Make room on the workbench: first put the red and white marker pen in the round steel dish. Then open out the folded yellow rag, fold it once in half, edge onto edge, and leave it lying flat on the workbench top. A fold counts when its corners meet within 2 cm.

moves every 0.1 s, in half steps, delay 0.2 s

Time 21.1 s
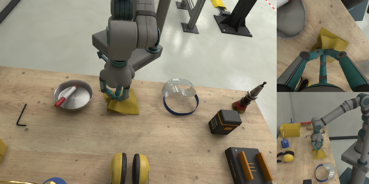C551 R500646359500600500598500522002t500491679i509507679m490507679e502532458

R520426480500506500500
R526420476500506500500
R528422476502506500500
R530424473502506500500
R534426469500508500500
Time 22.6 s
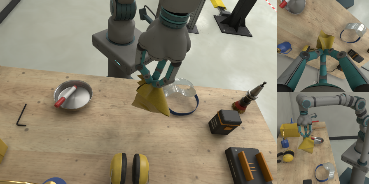C551 R527591335499600500600501502002t500491679i509507679m490507679e512538439

R507490493500502500500
R502498498
hold
hold
hold
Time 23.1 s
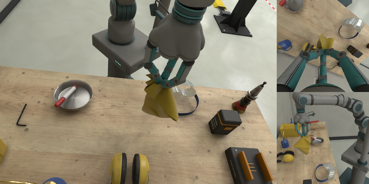C551 R531587333500600500600500500002t500491679i509507679m490507679e513540436

hold
hold
hold
hold
hold
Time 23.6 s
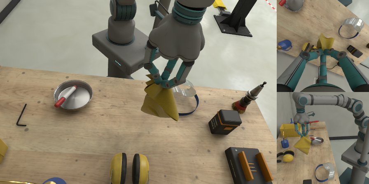C551 R531587333500600500600500500002t500491679i509507679m490507679e513540436

hold
hold
hold
hold
hold
